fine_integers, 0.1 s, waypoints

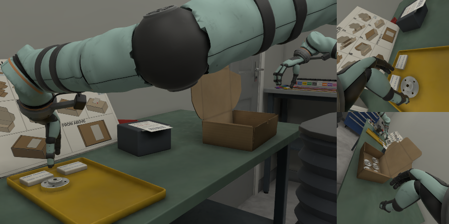R 437 -398 167, 9 19 -98, 45 87 21, 44, tips 13 11 105, 18 68 105, 4 67 105. L 503 490 71, 0 0 -100, -86 51 0, 67, tips 13 1 104, 18 -79 105, 3 -80 105. Base. Camera -114 760 276, 70 -69 -18, -70 -72 0
43719,-39781,16726,7232,29913,3143,4423,1275,1059,10482,1783,6750,10506,360,6734,10507,50294,48992,7117,-15468,27329,16,6745,1287,75,10440,1753,-7901,10541,306,-7957,10528,0,0,0

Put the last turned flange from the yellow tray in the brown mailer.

43785,-39749,16705,7150,29948,3127,4385,1273,1066,10483,1849,6757,10489,358,6695,10502,50319,48977,4228,-10877,29482,-3,6760,1279,128,10447,1785,-7925,10544,304,-7939,10527,-1,-3,1
